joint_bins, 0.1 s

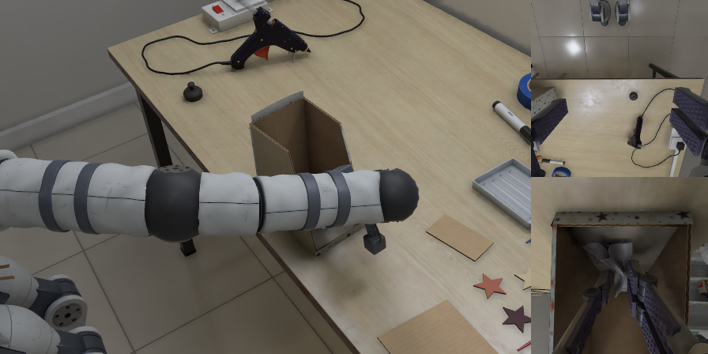R joints 116 47 58 37 -17 -90 -114, 510 -330 43, 0 76 -65, -100 -3 -3, 21. L joints 169 15 80 72 -39 -111 63, 339 59 380, 0 0 -100, 0 100 0, 120. Torso joints 372. Camera 131 -944 760, 32 67 -67, 86 -51 -10

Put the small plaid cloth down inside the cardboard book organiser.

128 128 128 128 128 128 128 79 128 128 128 128 128 128 128 255 128
